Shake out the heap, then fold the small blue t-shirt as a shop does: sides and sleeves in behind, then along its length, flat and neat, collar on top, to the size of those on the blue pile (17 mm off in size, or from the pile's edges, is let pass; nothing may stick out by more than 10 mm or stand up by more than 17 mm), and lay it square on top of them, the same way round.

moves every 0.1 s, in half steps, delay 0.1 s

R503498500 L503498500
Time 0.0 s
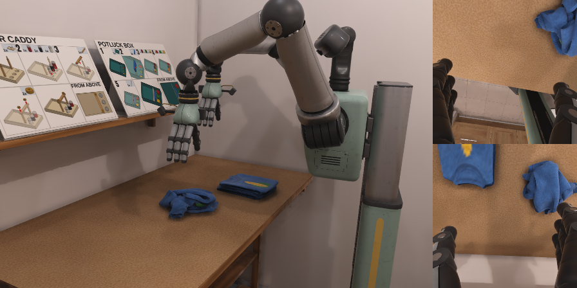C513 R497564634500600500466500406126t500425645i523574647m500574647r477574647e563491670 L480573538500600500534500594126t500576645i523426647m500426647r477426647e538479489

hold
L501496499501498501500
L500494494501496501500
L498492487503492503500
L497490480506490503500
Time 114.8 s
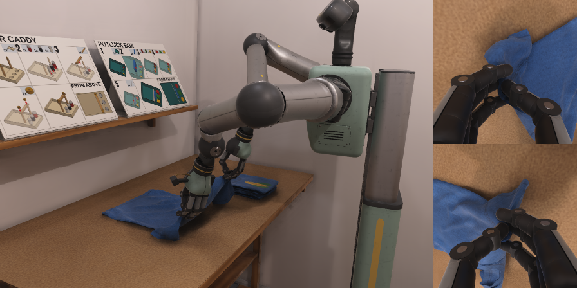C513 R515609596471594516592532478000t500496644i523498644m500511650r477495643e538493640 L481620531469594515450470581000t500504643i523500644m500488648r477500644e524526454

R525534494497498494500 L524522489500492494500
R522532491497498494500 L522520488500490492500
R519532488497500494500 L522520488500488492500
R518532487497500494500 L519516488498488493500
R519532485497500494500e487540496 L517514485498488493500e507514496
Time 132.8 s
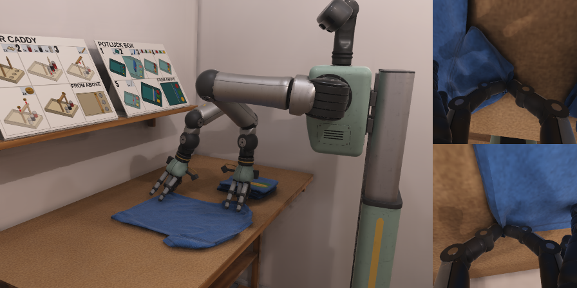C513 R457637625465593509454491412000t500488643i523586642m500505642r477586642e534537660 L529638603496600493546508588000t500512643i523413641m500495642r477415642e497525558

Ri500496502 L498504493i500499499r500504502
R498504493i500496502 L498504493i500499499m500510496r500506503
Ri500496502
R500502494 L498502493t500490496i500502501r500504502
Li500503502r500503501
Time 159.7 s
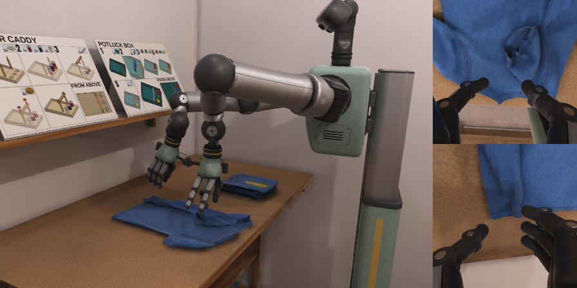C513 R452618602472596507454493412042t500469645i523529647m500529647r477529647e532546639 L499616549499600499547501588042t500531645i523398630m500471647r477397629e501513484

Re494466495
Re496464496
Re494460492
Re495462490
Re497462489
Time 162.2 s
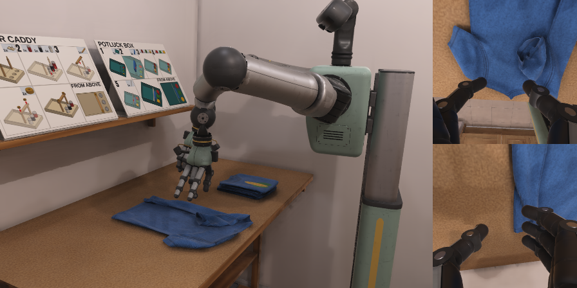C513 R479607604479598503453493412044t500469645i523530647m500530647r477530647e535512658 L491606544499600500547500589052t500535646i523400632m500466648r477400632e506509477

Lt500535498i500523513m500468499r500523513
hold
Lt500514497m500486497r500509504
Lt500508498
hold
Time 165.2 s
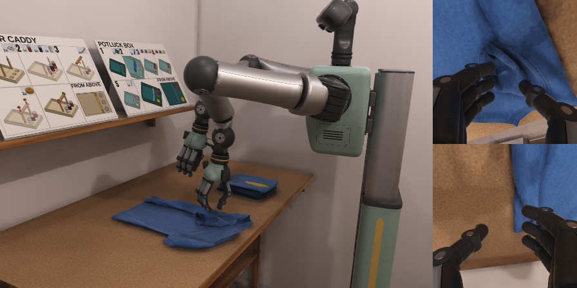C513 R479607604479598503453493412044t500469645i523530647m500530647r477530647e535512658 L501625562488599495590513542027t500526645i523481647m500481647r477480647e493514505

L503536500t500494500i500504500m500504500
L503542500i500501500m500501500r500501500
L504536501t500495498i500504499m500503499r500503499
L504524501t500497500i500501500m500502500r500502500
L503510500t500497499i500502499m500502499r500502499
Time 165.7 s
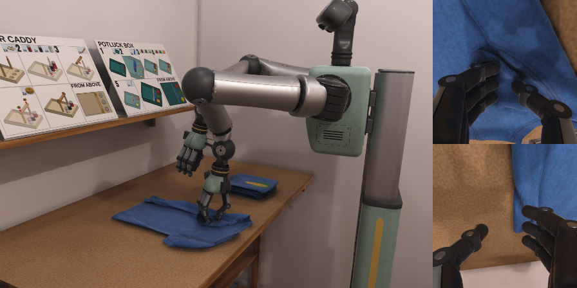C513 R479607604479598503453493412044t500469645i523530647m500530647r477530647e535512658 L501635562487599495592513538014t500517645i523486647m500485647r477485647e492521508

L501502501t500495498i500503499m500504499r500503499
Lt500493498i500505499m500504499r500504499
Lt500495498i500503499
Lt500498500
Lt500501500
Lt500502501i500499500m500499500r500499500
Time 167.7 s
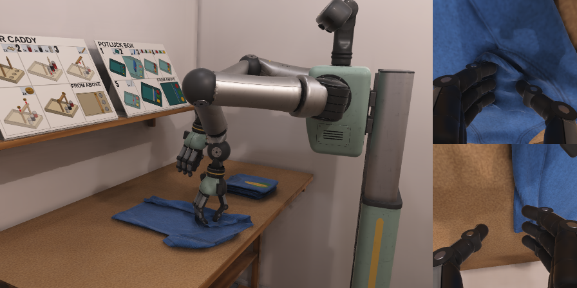C513 R479607604479598503453493412044t500469645i523530647m500530647r477530647e535512658 L498636561490599496592511538026t500524645i523480646m500480646r477480646e492522504

L497500497t500507500i500495500m500495500r500495500
L496498499i500497500m500497500r500497500e500494503
L497498497t500508500i500495500m500495500r500495500
L497500497i500497500m500497500
L496500499t500508500i500495500m500494500r500494500
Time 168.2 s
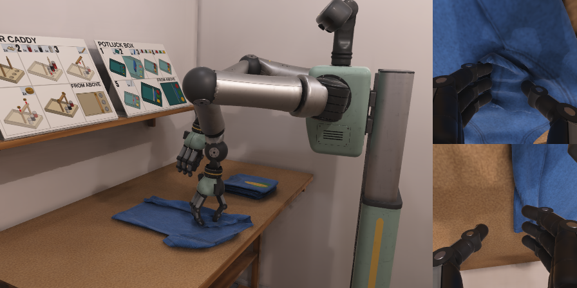C513 R479607604479598503453493412044t500469645i523530647m500530647r477530647e535513658 L496636560490599497592510538038t500531644i523475646m500475646r477475646e493521503

L496498499t500506501i500497500m500497500r500497500
L496498499t500508500i500494500m500494500r500494500
Lt500506501i500497500m500497500r500497500
L499498499t500508500i500494500m500494500r500494500
L497498500t500506500i500497500m500497500r500497500
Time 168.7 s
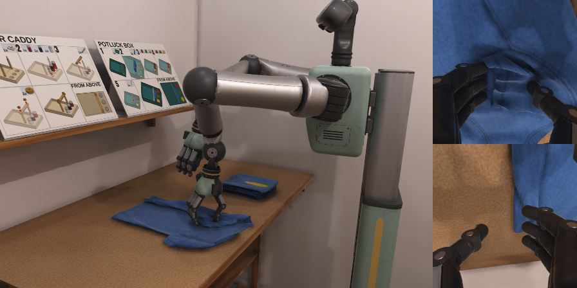C513 R479607604479598503453493412044t500469645i523530647m500530647r477530647e535513658 L495636559490599497592510538051t500538645i523469646m500469647r477469647e493521503

L497500500t500508500i500494500m500494500r500494500
L500498500t500510500i500492500m500492500r500492500
L500498500t500513499i500490500m500490500r500490500
Lt500512499i500492500m500492500r500492500
Lt500509499
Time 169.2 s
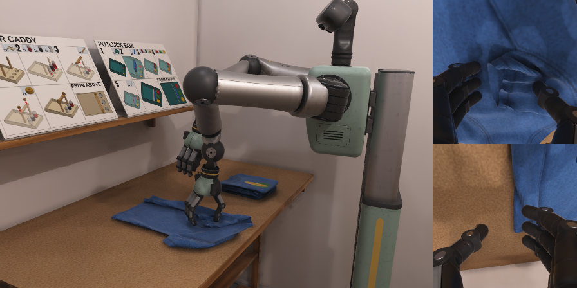C513 R479607604479598503453493412044t500469645i523530647m500530647r477530647e535513658 L494636559490599497592510538070t500547645i523460647m500459647r477459647e493521502

hold
Lt500502500
Lt500500501
Li500501500m500501500r500501500
L503488500t500493501
L503470500t500492501i500502500m500502500r500502500
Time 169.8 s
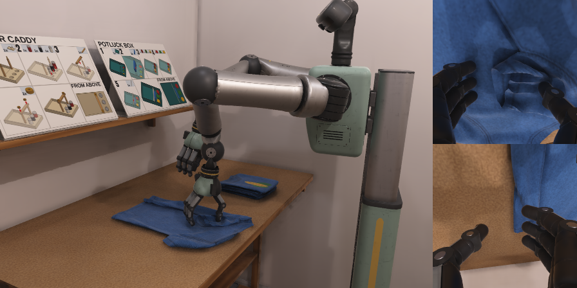C513 R479607604479598503453493412044t500469645i523530647m500530647r477530647e535513658 L494635559490599497592510538081t500554645i523455646m500455647r477455647e493521502

L501456501500498500500t500495500
L503448503500492500500t500495500i500502500m500502500r500502500
L499446501501484499500t500496500i500503500m500503500r500503500
L494452500503474497500t500496500m500503500r500503500
L490454499501468496500t500495500i500504500m500504500r500504500
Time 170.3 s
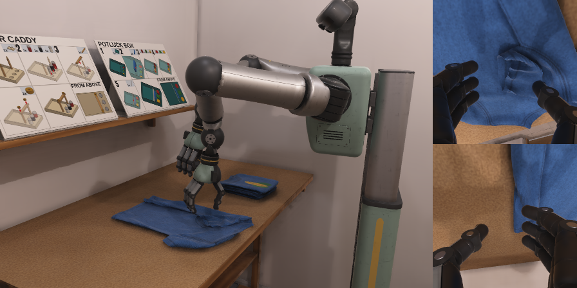C513 R479607604479598503453493412044t500469645i523530647m500530647r477530647e535513658 L493623559491600497588509546070t500546645i523458646m500458647r477458647e495515499

L484456499503468494500t500495500
L477460501504468496500t500495500i500504500m500504500r500504500
L472464501503466497500t500498500i500501500m500501500r500501500
L470468500503466497500t500494500i500504500m500504500r500504500e505484494
L466470498503468497500t500497500i500503500m500503500r500503500
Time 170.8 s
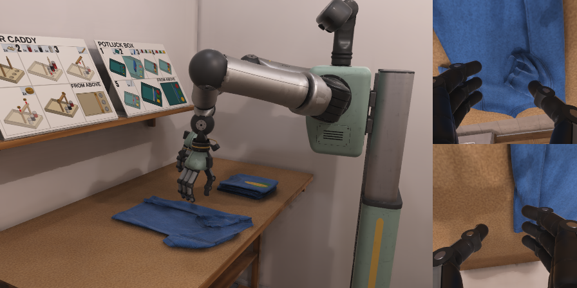C513 R479607604479598503453493412044t500469645i523530647m500530647r477530647e535513658 L487613558496600498570504571061t500540645i523462646m500462647r477462647e497510494

L463476498503468497500t500499500i500501500m500501500r500501500
L462484500503470497500t500495500i500503500m500503500r500503500
L466490501503476497500t500498500i500502500m500502500r500502500
L473494499501484499500t500498500i500501500
L484496499500490500500t500493499i500504500m500504500r500504500
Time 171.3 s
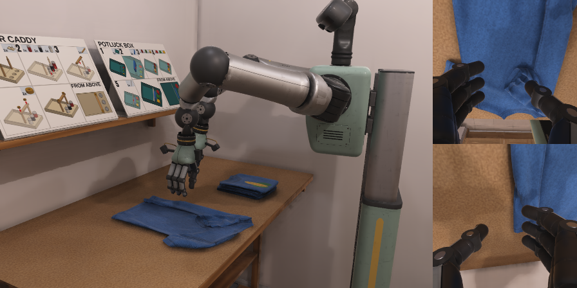C513 R479607604479598503453493412044t500469645i523530647m500530647r477530647e535512658 L477608558500600500549500587053t500536645i523466647m500465647r477465647e498508493

Lt500498500i500501500m500501500r500501500
Lt500493499i500504500m500504500r500504500
L504498501500500500500t500502500i500499500m500499500r500499500
Li500499500m500499500r500499500
L501498501i500499500m500499500r500499500 B500504500
B501513500
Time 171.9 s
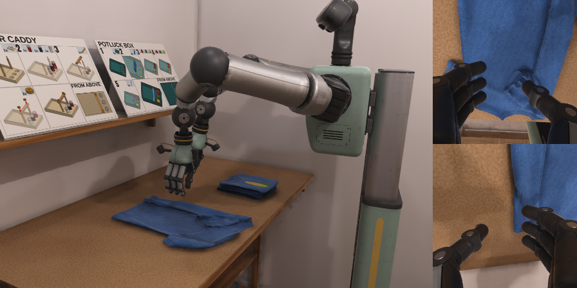C513 R479607604479598503453493412044t500469645i523530647m500530647r477530647e535512658 L475608558500600500546500589048t500533645i523467647m500467647r477467647e498509493

B503526500
B504538500
B505547500
B506553500
B506557499
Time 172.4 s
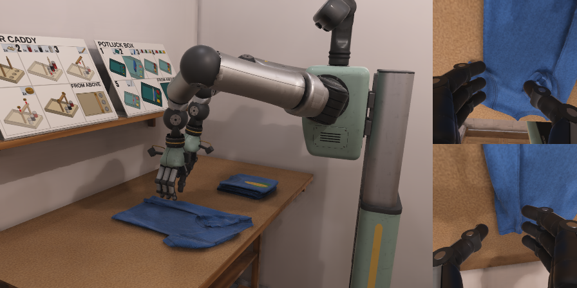C513 R472607590478598503453492412044t500469645i523530647m500530647r477530647e528513644 L469608544500600500546500589049t500534645i523467647m500467647r477467647e491509479

B506557499
B506554500
B505546500
B504538500
B503528500
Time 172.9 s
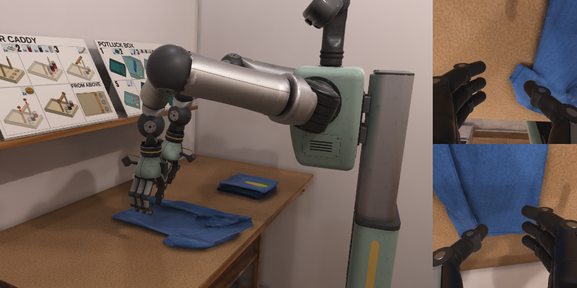C513 R459607563479598504453493412044t500469645i523530647m500530647r477530647e515512618 L455609517500600501546499589049t500534645i523467647m500467647r477467647e478509453

B501515500
hold
hold
hold
hold
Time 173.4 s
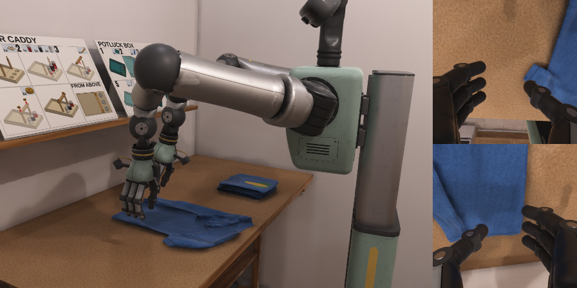C513 R456607557478598503453493412044t500469645i523530647m500530647r477530647e512512611 L452608511500600500547500589049t500534645i523467647m500467647r477467647e475509446

hold
hold
hold
hold
R504498504
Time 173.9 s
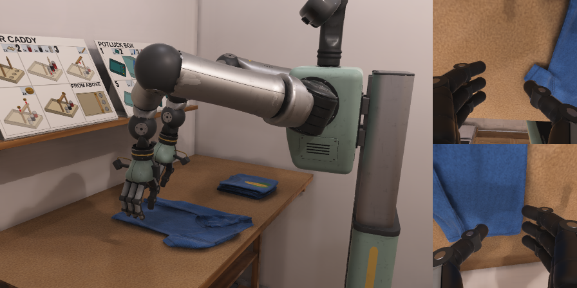C513 R456607556479598503453493412044t500469645i523530647m500530647r477530647e512512610 L452608510500600500546500589049t500534645i523467647m500467647r477467647e475509445

hold
R513500495 L490500505501500501500
R534502488501498496500e501484493 L469504512502500504500
R559504481501494493500t500501500i500499500m500499500r500499500e503476491 L448508523503500508500t500499500i500501500m500501500r500501500
R576506475501492490500e501488496 L433510530505500510500t500495500i500503500m500503500r500503500
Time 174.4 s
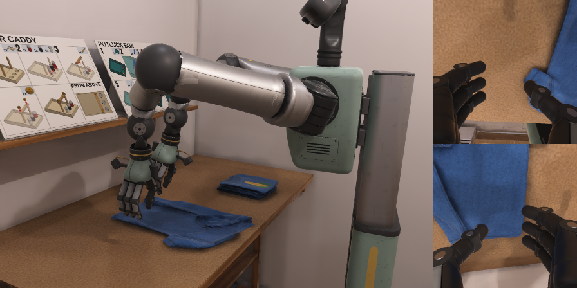C513 R459607555480598504454494412044t500469645i523530647m500530647r477530647e512511610 L449609511498600501546500589049t500534645i523467647m500467647r477467647e474509447

R580508473501492487500t500502500e498500493 L428512533506500511500t500499500i500501500m500501500r500501500
R573510472500492486500t500505499i500497499m500497499r500497499e498490482 L429514535506500511500t500495499i500503499m500503499r500503499
R559512473501492487500t500501500i500499500m500499500r500499500e496488475 L439516536505500510500t500499500i500501500m500501500r500501500
R547514470500490489500t500504499i500497499m500498499r500498499e495496476 L447516538503500508500t500498500i500501500m500502500r500502500
R534516464498490490500t500501500i500499500m500499500r500499500 L459520549503500506500t500500501m500501500r500501500
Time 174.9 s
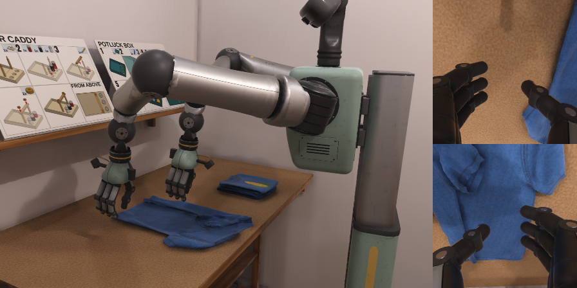C513 R478610548490599503460499408039t500471645i523528647m500528646r477528646e512507607 L430613520490599505547500588043t500531644i523470646m500470646r477470646e471512457

R523520453497490492500t500502500 L470520570t500498500i500501500
R511522444496490493500t500505499i500497500m500497500r500498500 L483520585500500500500t500494499i500503500m500503500r500503500
R505524436496488493500t500500501i500499500m500498500 L492522594t500499500i500500501m500500501r500500501
R498526435497488494500t500502500i500499500m500499500r500499500 L500524593499500499500t500497500i500502500m500502500r500502500
R492526441498488496500t500506499i500497500m500498500r500497500 L505526582497500497500t500501501
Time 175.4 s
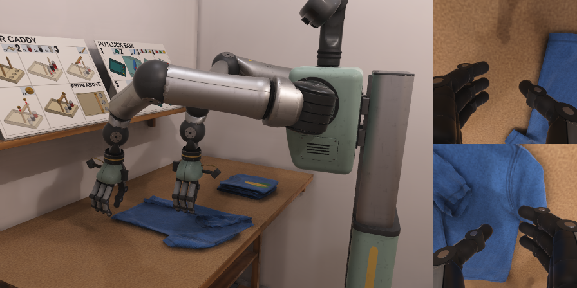C513 R483616534498600500470500405034t500475644i523526646m500526646r477526646e509512596 L422619540489599506547500588038t500528644i523471647m500472647r477472647e468518478

R493528446499488499500t500500501i500499500r500498500 L509528575497500497500i500501500r500501500
R491530451499488501500t500502500i500499500m500499500r500499500 L512528572497500494500i500502500m500501500r500502500
R495522468499490501500t500497500 L512522552m500501500r500501500e519524576
R498510487t500498500 L506510525499500499500e513502545
Le508486521
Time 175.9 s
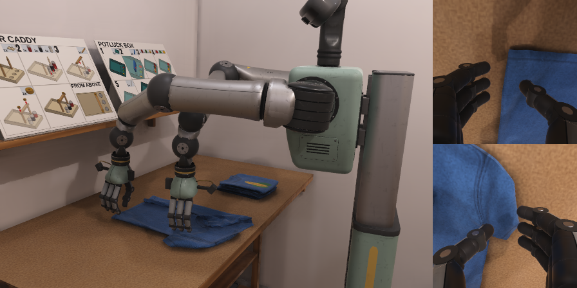C513 R480624520500600499480499402031t500476645i523524646m500524646r477524646e508518581 L423627559494600504547500588038t500529645i523473647m500473647r477473647e471526502

L504498498e505480510
R501494499e501492496 Lt500499500m500501500r500501500e506478514
R501504493500498500500 L506504511499500499500
R498510487500496500500 L508508524
R500510492500496500500 L509508520500500497500
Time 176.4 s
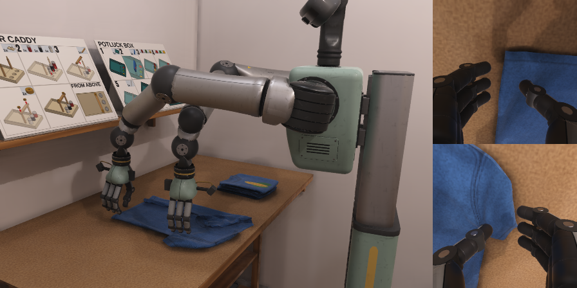C513 R480624519499600499481499402032t500475645i523524646m500524646r477524646e508518580 L423627560494600503547500589037t500528645i523473647m500474647r477474647e473521506

R500502497
hold
hold
hold
hold
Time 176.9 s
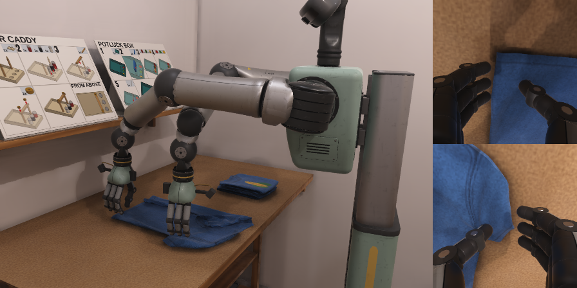C513 R479626518500600499483499401032t500474645i523524646m500524646r477524646e508519578 L424629563496600503547499589036t500528645i523473647m500474646r477474647e474523509

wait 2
L504498498
R501498499
hold
L503498500
R503504503 L501502499
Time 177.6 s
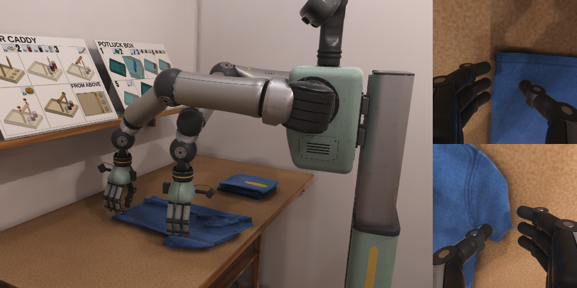C513 R479626517500600499483499401032t500474645i523524646m500524646r477524646e508519578 L424629563495600503547499589036t500528645i523473647m500474646r477474647e474523509

R503516503 L501510499
R503524503 L501516496499500499500
R503526503 L500518497
R503526503501500499500e498532496 L500518497500500497500
R504526501e496538499 L503520497
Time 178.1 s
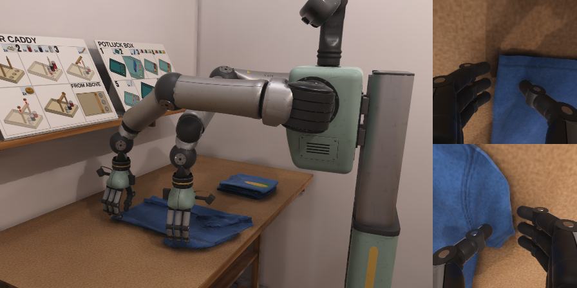C513 R479631518500600499483499401032t500474645i523524646m500524646r477524646e508522577 L423633562497600502547499589036t500528645i523473647m500474646r477474647e474526510

R504520501e499528499 L501516499e502530510
hold
hold
hold
hold
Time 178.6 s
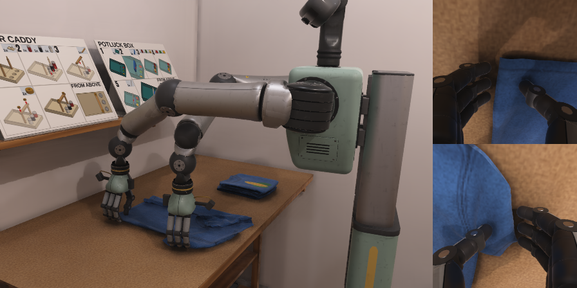C513 R479635518501600500483500401032t500474645i523524646m500524646r477524646e507528577 L423636562498600503547499589036t500528645i523473647m500474646r477474647e474530511

hold
R501500501 L503500500
R501502501 L503502500
R503504500 L504504498
R503504500 L504504498
R503504500 L503504500
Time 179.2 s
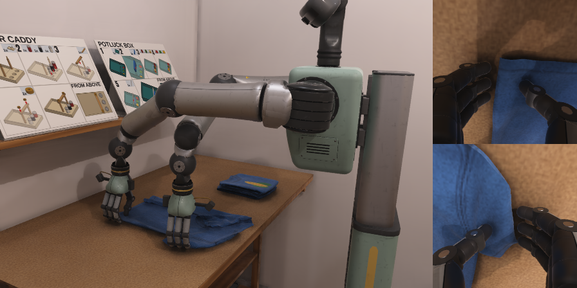C513 R479636518500600500483500401032t500474645i523524646m500524646r477524646e507528577 L423636562498600502547499588036t500528645i523473647m500474646r477474647e474530511

R503504500 L503504500
L503504500
R503504503 L504506498
hold
R501504501
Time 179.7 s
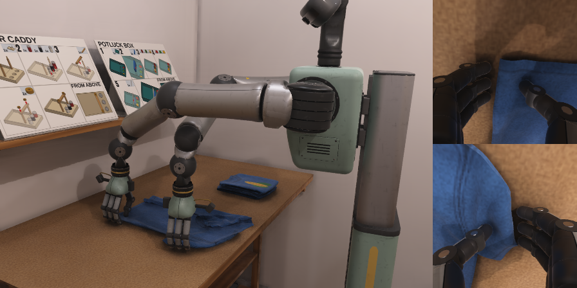C513 R480637518500600500483500401032t500475645i523524646m500524646r477524646e507529577 L423637562497600503547499588036t500528645i523473647m500474646r477474646e474531511

hold
R503504500r500499501
Rt500499501 Lt500500499
hold
R501504501
Lr500499501
Lt500499500
Rt500501501i500498501m500498501r500499500 Lt500498501i500502500m500502500r500501501
R503504503t500502500i500499500m500499500r500498499 L504504501t500498500m500501500r500501500
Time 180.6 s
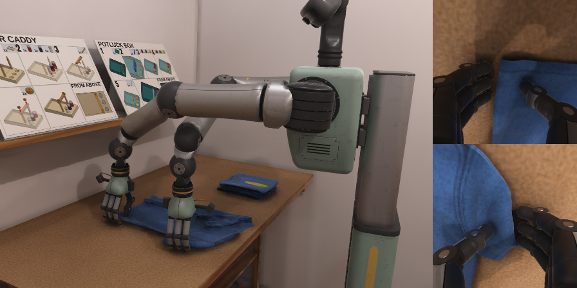C513 R480637518500600500483501401031t500475645i523524646m500524646r477524647e508529576 L423637562497600502547499588036t500528644i523473647m500474646r477474646e475531512

R503502503t500500501m500500501r500498500 L506504503t500494499i500504499m500503499r500503499
Rt500501500i500497500m500497500r500498500 Lt500490497i500506499m500506499r500506499
R503502503t500503499i500497499 L506504503t500491498i500504499m500505499
Rt500509498i500495499m500495499r500495499 L506504503t500490497i500505499m500505499r500507499
R503504503t500513496i500493498m500494498r500493498 L507504504t500494499
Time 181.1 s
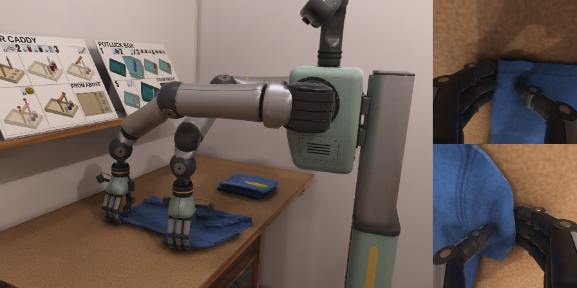C513 R480637519500600500483501401027t500477644i523521646m500522647r477521647e507529577 L423637562497600502547499589024t500521643i523479646m500479646r477476646e475531512

R503502503m500494498 L509502505t500493498i500505499m500505499r500509499
Rt500510497i500495499m500495499r500495499 L507502507r500508499
Ri500496499m500496499r500496499 L506502505t500495499i500504500m500504500r500507499
R503500503t500505499m500497500 L507502504i500504500m500504500r500505500
R503502503i500497500m500497500r500497500 L507504504t500497500r500505500
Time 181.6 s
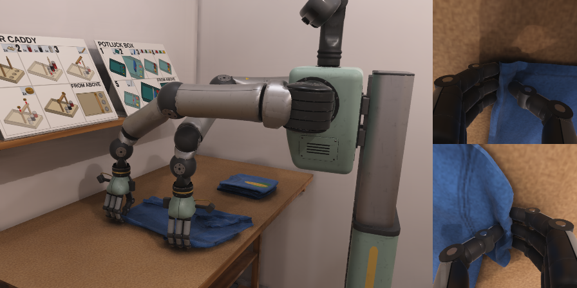C513 R480637519500600500483500401007t500490641i523513644m500514645r477513645e507529578 L424638563497600502547499589009t500512641i523485645m500485645r477483645e475532512

R503502506t500503500i500497500m500497500r500497500 Lt500497500i500503500m500503500r500505500
Rt500503500 L509504505t500497500i500503500m500503500r500506500
R503502503t500503500i500497500m500497500r500497500 Lt500497499r500506499
R503502503t500503500 L509504508t500497499i500503499m500503499r500507499
R503502503t500504499i500497500m500496499r500497500 Lt500497500r500507499
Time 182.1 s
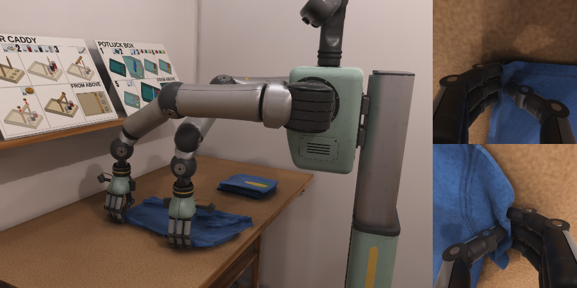C513 R480638520500600500483500401002t500493641i523510644m500513645r477510645e507530578 L424637563497600502547500588002t500509641i523489645m500489645r477485645e475532513

R502504504m500495499 L507502507t500497500i500502500m500503500
Rt500504499i500497500 Li500502500
R503502506r500498499 L506504505t500497499i500502500m500504499r500504499
Rt500504499m500494499 Lt500496499i500503500m500505499r500504500
Rt500504499i500498499m500493498
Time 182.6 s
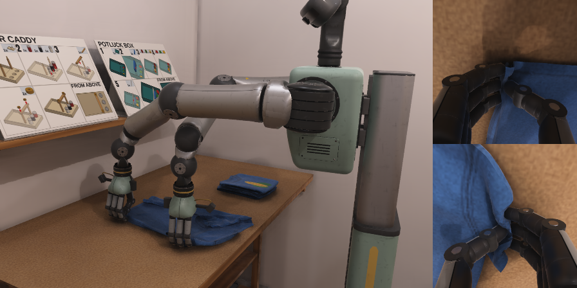C513 R480638520500600500483500401001t500494641i523507645m500513646r477507645e507530579 L424638564497600502547499589001t500507641i523492644m500489645r477491645e476532514

R503504503r500498500 Lr500503500
Lt500495498i500502499m500506498r500503499
L506504503
Rt500504499 Lr500503499
R503502503m500492498 L506502503i500501500
Rt500505498 Lm500507499
R503504503i500498500r500499500
L506504503
hold
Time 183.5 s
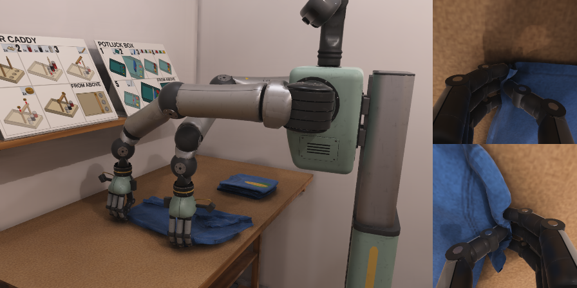C513 R480637520500600500483500401000t500495642i523505644m500513646r477505645e507529579 L425637564497600502546499589000t500506641i523495644m500489646r477494644e475532513

Rt500505498r500499500
hold
Rm500491498
hold
R503500503499500501500 L506504503
R504494504496502504500t500506498r500498500 L506500503503500503500
R504486504492504509500i500498500m500491497 L506494503503500506500
R504476507486504512500 L509486503505500510500t500495498i500501500r500502500e483494471
R509470508483504512500t500507497m500490497r500498499 L507480504506500511500
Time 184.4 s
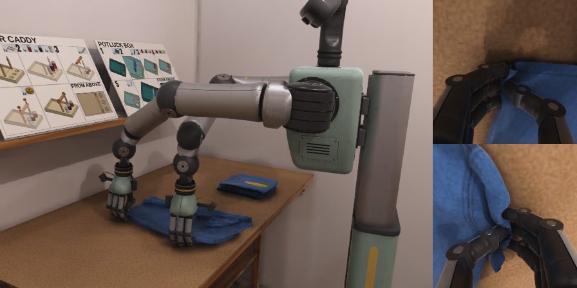C513 R480636521497600496482496402000t500495642i523504644m500513647r477504645e507529584 L425637564495600503547499589000t500506641i523495644m500489646r477494644e474530511

R509468508483504512500 L507478501506502511500m500507497
R510468512485506510500t500507497i500498499 L507480504505502513500m500508497
R512466517489508506500 L507482507502500510500t500494498i500501500
R515466522492510503500 L507486510499500507500
R516468526493510502500i500499500 L509486514499500507500r500501500
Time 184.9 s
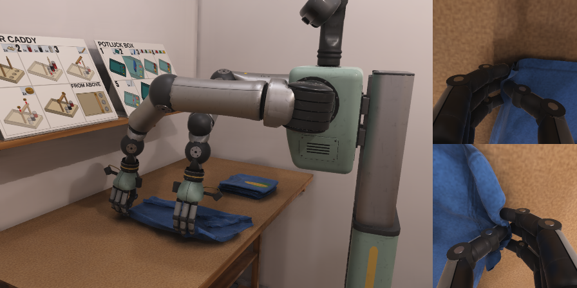C513 R482628523487598483478481404000t500495643i523503644m500513648r477503644e508525600 L426632565485599507547501588000t500506642i523496644m500489647r477496644e471526503

R517472529492510500500 L510490515497500509500i500501500r500502500
R517476529492512500500m500489496 L509492514496500507500t500494497m500509497
R518480531493512499500t500508497e514490543 L509492514497500506500
R521482533494512497500 L510492515496500507500i500501500
R522486535494512497500 L512494514496500507500t500493497
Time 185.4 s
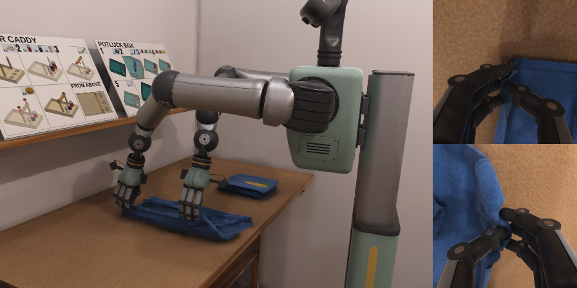C513 R486621531484596478468474409000t500495643i523502644m500513648r477503644e512522613 L427630569479598505547506588000t500506642i523497644m500489647r477497645e473524506

R522490537491512497500t500508496i500499500r500498500 L512496514495500506500
R521492536491512497500i500498500m500488496 L512496517495500506500m500510497r500501499
R521496536494512497500 L512498517495500506500
R520502535494510497500i500498499 L512500514495500506500
R522506535494510497500t500508496r500498499 L510500512496500504500r500501500
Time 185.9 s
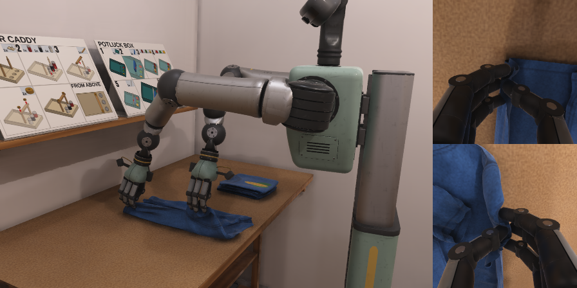C513 R491618541483595473457469415000t500496643i523502645m500513648r477502645e518523627 L430629574473596500547513588000t500506642i523498644m500489647r477497644e475524513

R522508535496510496500 L510502512496500504500
R519510532496510496500e525508537 L509504511495500506500
R519514532494510497500e527510536 L510506510495500506500i500501500
R518518531494510497500 L509504511494500503500
R515520528496510499500 L506504511494500503500
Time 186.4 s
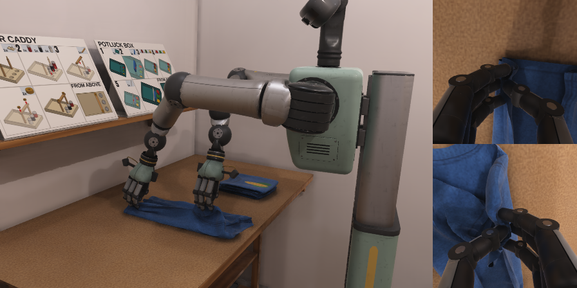C513 R496621550484594470448466422000t500496643i523501644m500513648r477501644e525526639 L432630577469595496546519587000t500506642i523498644m500489647r477498644e479526520

R515524525496508499500 L507508510
R513524518496506499500 L507508507497500503500e513522518
R507520512497506500500 L506504503497500503500e508522515
R504512507 L503502500e505518510
R503506503500502500500 L501500499
